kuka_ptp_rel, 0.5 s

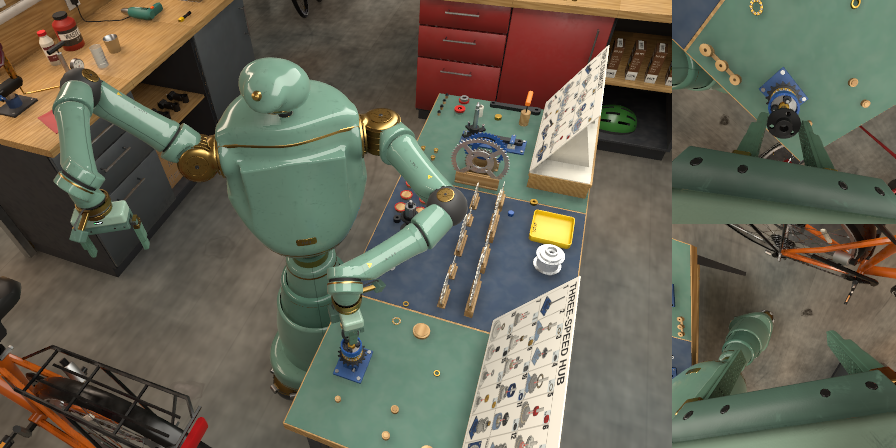R joints 18 138 -9 116 164 -93 39, 305 -419 1269, 0 0 -100, 0 -100 0, 110. L joints 94 23 -101 93 118 -94 16, 465 79 1017, 0 0 -100, 99 12 0, 43. Torso joints 407. Base. Camera 1147 38 2143, -68 4 -73, 13 99 -8

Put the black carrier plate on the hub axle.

R: PTP_REL {A1 -0.06, A2 0.01, A3 0.04, A4 -0.03, A5 0.01, A6 0.01, A7 0.00}
L: PTP_REL {A1 -2.12, A2 -0.28, A3 -0.34, A4 -0.81, A5 -2.46, A6 1.40, A7 -0.70}
L: GRIP(35.0)
